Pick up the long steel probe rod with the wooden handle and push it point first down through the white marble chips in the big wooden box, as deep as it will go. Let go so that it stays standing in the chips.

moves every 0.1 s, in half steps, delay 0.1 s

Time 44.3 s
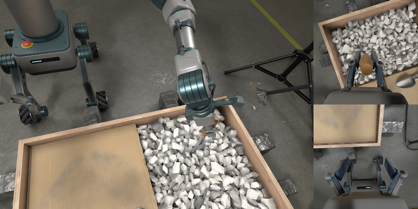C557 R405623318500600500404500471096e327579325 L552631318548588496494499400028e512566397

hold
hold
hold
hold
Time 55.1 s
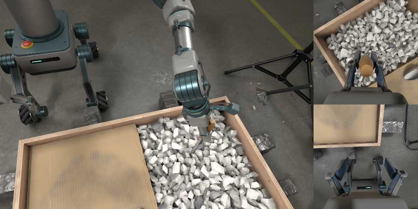C557 R405623318500600500404500471096e327579325 L551634316547587487473500404029e513567400

L500530504501472503500
L498530505501470503500
L497528507501480503500
hold
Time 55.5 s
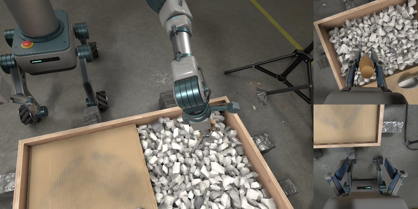C557 R405623318500600500404500471096e327579325 L551635316548588496493499400029e510568395

hold
hold
hold
hold
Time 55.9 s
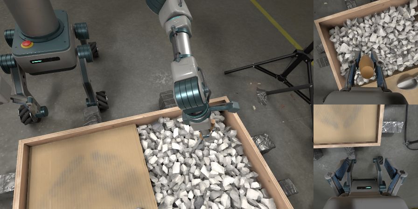C557 R405623318500600500404500471096e327579325 L551635316548588497494499400028e509569395

hold
hold
hold
hold
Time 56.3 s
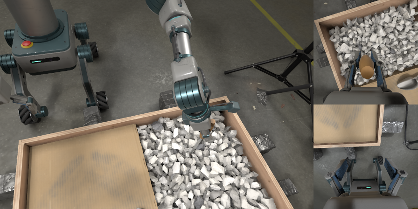C557 R405623318500600500404500471096e327579325 L551635316548588497494499400028e509569395

L498522504
L498518504
L497516503
L497512503
